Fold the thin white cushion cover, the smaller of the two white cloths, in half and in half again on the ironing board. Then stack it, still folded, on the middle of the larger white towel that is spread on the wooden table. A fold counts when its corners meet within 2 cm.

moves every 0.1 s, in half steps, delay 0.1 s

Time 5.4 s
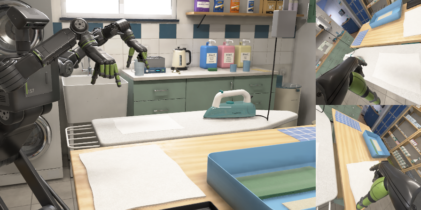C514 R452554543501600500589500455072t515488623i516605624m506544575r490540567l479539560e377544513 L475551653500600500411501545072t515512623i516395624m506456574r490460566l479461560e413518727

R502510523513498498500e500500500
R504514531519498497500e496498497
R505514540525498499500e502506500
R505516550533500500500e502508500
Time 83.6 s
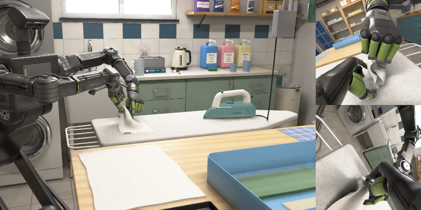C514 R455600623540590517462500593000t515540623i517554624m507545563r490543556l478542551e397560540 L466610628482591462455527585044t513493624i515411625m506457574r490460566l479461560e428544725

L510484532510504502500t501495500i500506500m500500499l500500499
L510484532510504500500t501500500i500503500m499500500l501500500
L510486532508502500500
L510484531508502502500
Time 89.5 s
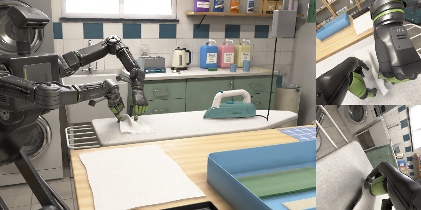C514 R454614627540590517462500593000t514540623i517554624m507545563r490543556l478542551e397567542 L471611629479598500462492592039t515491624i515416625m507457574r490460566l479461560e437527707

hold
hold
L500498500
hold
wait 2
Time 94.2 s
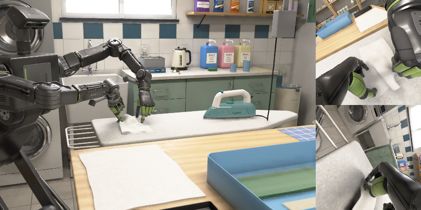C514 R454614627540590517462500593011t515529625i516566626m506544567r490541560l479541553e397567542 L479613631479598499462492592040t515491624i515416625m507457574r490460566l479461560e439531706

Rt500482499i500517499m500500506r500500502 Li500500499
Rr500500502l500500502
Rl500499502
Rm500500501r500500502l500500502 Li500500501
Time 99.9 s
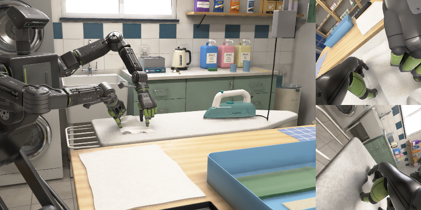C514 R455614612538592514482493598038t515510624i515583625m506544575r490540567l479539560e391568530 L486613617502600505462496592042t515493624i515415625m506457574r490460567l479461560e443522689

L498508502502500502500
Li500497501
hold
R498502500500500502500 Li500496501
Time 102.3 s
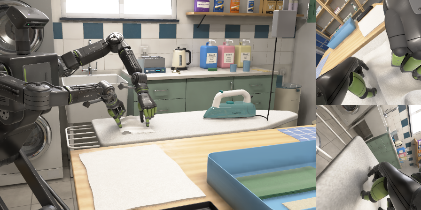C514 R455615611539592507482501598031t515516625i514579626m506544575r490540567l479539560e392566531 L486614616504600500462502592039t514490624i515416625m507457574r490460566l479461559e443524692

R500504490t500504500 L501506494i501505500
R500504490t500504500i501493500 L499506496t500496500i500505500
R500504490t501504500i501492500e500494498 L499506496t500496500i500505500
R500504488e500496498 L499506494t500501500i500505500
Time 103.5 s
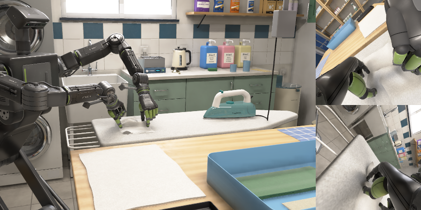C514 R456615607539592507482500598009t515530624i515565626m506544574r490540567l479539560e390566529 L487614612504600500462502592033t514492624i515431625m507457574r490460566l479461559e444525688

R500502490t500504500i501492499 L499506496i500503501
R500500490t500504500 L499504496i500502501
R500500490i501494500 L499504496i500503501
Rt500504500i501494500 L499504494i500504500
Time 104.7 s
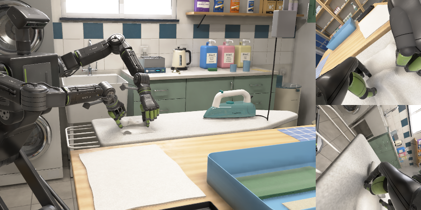C514 R457615604539592507482501598000t514540625i518548625m506544572r490540564l478539558e390566528 L489613609503600500462501592024t515490624i516445626m507457574r490460566l479461559e445525686

Rt502511497i501490496m500500497r500500497l501501498 Li501506499
Rt502512497m500500497l501500498 Li501506499
Rt502514495i500487494m500500497r500500497l500500498 Lt500494500i500503499
Rt503516495i501486494m500500497r500500497l500500498 Lt501485499i501509497m500500499r500500499l500500499
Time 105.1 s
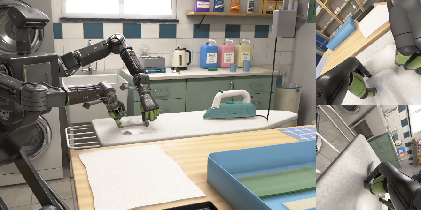C514 R457615604539592507482501598000t514540625i519548625m506544569r490540561l479540555e390566528 L489614609503600500462501592021t514490624i517451625m507457574r490460566l479461559e445525686

Rt503517494i500484493m500500497l500500498 Lt502478497i503515493m500500497r500500497l501500497
Rt503518493i498484492m500500497r500501497l500501498 Lt502476496i504519491
Rt505517493m500500497l500501498 Lt501479496i503516492m500500497r500500497
Rt505511497i501491496 Lt502483496m500500497r500500497l501500498
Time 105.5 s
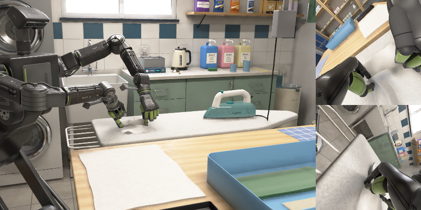C514 R457615604539592507482501598000t510541624i519546624m506544565r490540558l479540553e390566528 L489614610503600500462501592002t515476623i519460621m507457571r490460563l479461557e445525685

Rm500501498r500501499l500501499 Lt502482496m500500497l500500498
Ri500491496l500501499 Lt502481495m500500497r500500497l500500498
Ri500490496 Lt502480495m500500497r500500497l500500498
R494494499t505505498i500495498m500500502r500500501l500500501 Lm500500497l500499498
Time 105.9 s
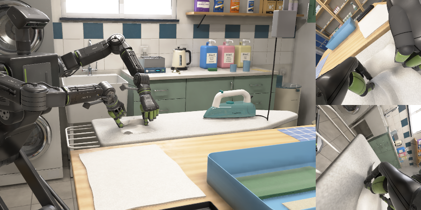C514 R457615604539592507482501598000t510541624i518547624m506545563r490541557l478542551e390566528 L489614610503600500462501592001t515475624i519460621m507457567r490460560l479461554e445525685

R493488497t505493500i498513502m500499507r500499502l500499503 Lm500500497r500499498l500499498
R493486497t505483500i497521501m500500508r500499506l500499505
R493486497t504482501i498522501m500500506l501498507 Lm500499498r499499498l500499499
R498488502502498500500t501487500i498514500m500500505 Lr499499499l500499499
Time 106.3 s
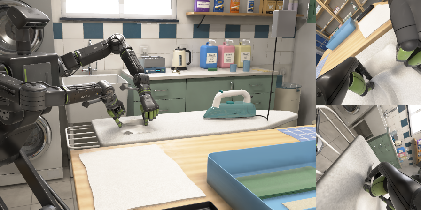C514 R456613604539592507482501598006t515532624i516561626m506544570r491540561l478541555e389565527 L489614609503600500462501592001t514474624i519460622m507456564r491459558l479460552e445525685

R503492505502494500500m500499504r500500502 Lm500499499
R507496507500492500500r500500502 Lr500498499l500499499
R507494507500492500500
R507494507500492500500r500500502
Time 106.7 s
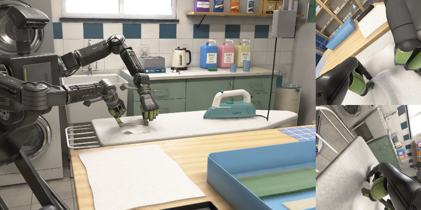C514 R457612605538592509478500598019t515523624i515570626m506543574r491540564l479539559e390565528 L489614609503600500462501592001t514474624i519460622m507455563r490458556l478459551e445525685

R507496507500492500500
R507502503
R504506501
R502510500
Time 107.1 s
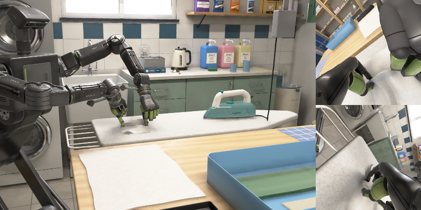C514 R459612606537592510474500596020t515522624i515570626m506543574r491540566l479539559e392566532 L489614609503600500462501592001t514474624i519460622m507455563r490457556l478458551e445525685

R502510500
R502506500
hold
hold
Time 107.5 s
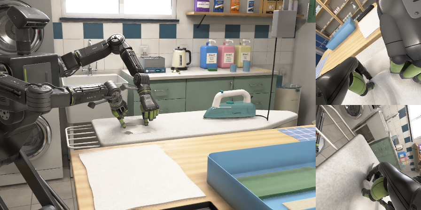C514 R460614607537592510474500597020t515522624i515570626m506543574r491540566l479539559e392567533 L489614609503600500462501592001t514474624i519460622m507455563r490457556l478458551e445525685

R496498499
R496496499t500496500i500504500
R496488499
R494476497
R493470497e499480494
R494472499
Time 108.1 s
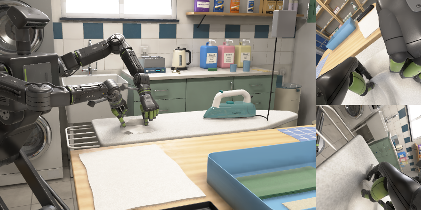C514 R459612607538592510474500596025t515519624i515574626m506543574r491540566l479539559e392566532 L489614609503600500462501592001t514474624i519459622m507455563r490457556l478458551e445525685

R502482502
R511494506500502500500
R519498508500504500500
R519500510500504500500
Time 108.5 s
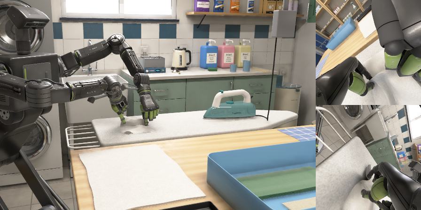C514 R460608607538592510474500597025t515519624i515574626m506543574r491540566l479539559e393563533 L489614609503600500462501592001t514474624i519459622m507455563r490457556l478458551e445525685

R509506506
R500512500
R496516499
R498516500
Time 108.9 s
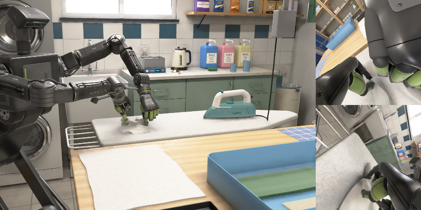C514 R463610608537592509476500597025t515519624i515574626m506543574r491540566l479539559e394564536 L489614609503600500462501592001t514474624i519459622m507455563r490457556l478458551e445525685

R498516500
R498514500
R498508500
R498502500i500501499
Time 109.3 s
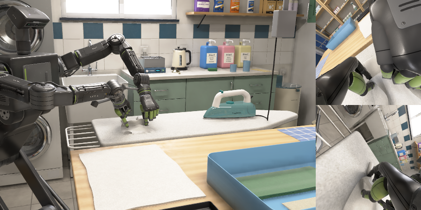C514 R463614609538592509476500597025t515519624i515574626m506543574r491540566l479539559e394567536 L489614609503600500462501592001t514474624i519459622m507455563r490457556l478458551e445525685

hold
R496498497
hold
hold
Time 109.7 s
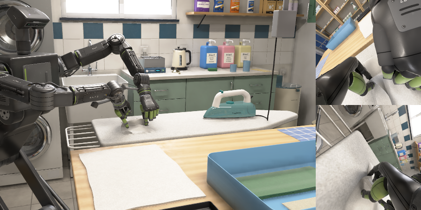C514 R463614608538592509476500597026t515519624i515575625m506543574r491540566l479539559e394567536 L489614609503600500462501592001t514474624i519459622m507455563r490457556l478458551e445525685

R498494500
R498492498t500505500i500496500
hold
Rt500505500
Rt500504500i500497500
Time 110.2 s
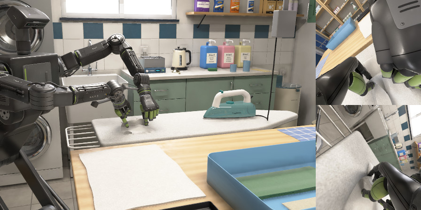C514 R463613608538592509476500597022t515522624i515573625m506543574r491540566l479539559e394567536 L489614609503600500462501592001t514474624i519459622m507455563r490457556l478458551e445525685

Rt500504500i500497500
Rt500504500
Rt500504500i500497500
Rt500504500i500497500
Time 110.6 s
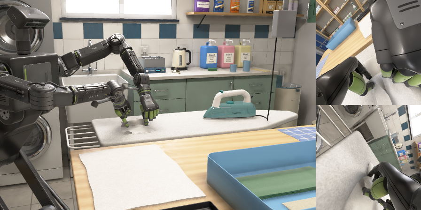C514 R463613608538592509476500597016t515526624i515570625m506543574r491540566l479539559e394567536 L489614609503600500462501592001t514474624i519459622m507455563r490457556l478458551e445525685

Rt500504500
Rt500504500i500497500
Rt500504500i500497500
Rt500504500i500497500
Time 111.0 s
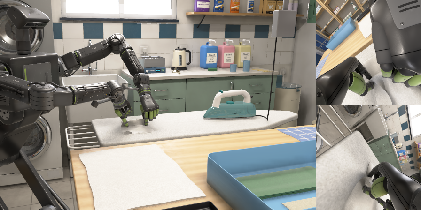C514 R463613608538592509476500597010t515531624i516567625m506543574r491540566l479539559e394567536 L489614609503600500462501592001t514474624i519459622m507455563r490457556l478458551e445525685

Rt500504500i500497500
Rt500504500i500497500
Rt500504500i500497500
Rt500504500i500496500
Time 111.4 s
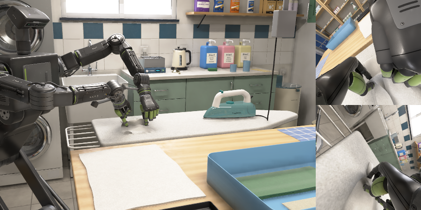C514 R463613608538592509476500597003t516536624i516564625m506543574r491540566l479539559e394567536 L489614609503600500462501592001t514474624i519459622m507455563r490457556l478458551e445525685

Rt500504500i500496500
Rt499504500i500496500
Rt499504500i500496500
Rt499505500i500496500
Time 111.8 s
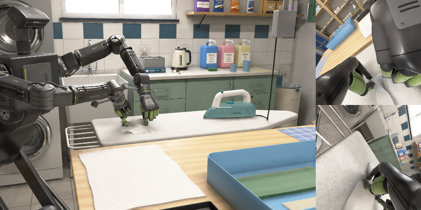C514 R463613608538592509476500597000t515540625i516559625m506543574r491540566l479539559e394567536 L489614609503600500462501592001t514474624i519459622m507455563r490457556l478458551e445525685

Rt500505500i500495500
Rt500505500i500495500
Ri501493499
Ri501492499
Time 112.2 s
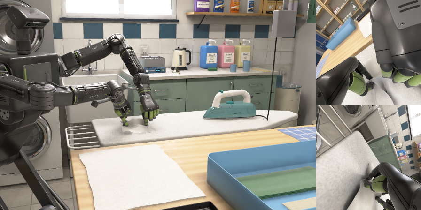C514 R463613608538592509476500597000t515542626i516558626m506543574r491540566l479539559e394567536 L489614609503600500462501592001t514474624i519459622m507455563r490457556l478458551e445525685

Rt501508498i501493498
Rt501516495i502486495m500500498r499500499l500500499
Rt502524491i504479491m500500497r500500497l500500497
Rt503527490i505475490m500500497
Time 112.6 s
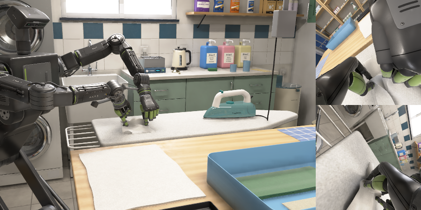C514 R463613608538592509476500597000t515542626i516557627m506544574r490540565l479539559e394567536 L489614609503600500462501592001t514474624i519459622m507455563r490457556l478458551e445525685

Rm500500497r500500497
R496498499m500500497r500500497l501501498
Rt503526490m500500497l501501498
Rm500500497r500500497l501501498
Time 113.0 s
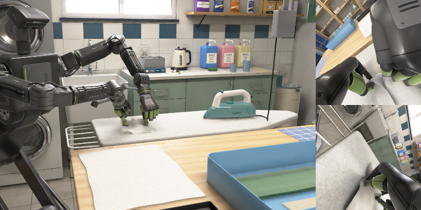C514 R463613608538592509476500597000t514543626i516557627m506545570r490540562l479540556e394567536 L489614609503600500462501592001t514474624i519459622m507455563r490457556l478458551e445525685

R496498499m500500497r500500497l500500498
Ri505475489m500500497l500500498
R496498497m500500497r500501498l500500498
Rm500500497l500501498
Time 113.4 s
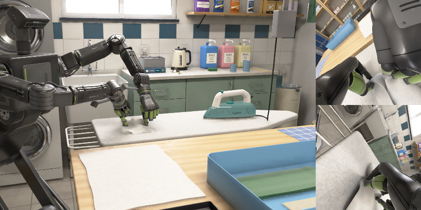C514 R463613608538592509476500597000t514543626i516557627m506545567r491540558l479540553e394567536 L489614609503600500462501592001t514474624i519459622m507455563r490457556l478458551e445525685

Rm500500497r499501499
R496498499r499501499
Rm500500498l500501499
R496498499r500501499
R496500499r500501499
Rr500502499
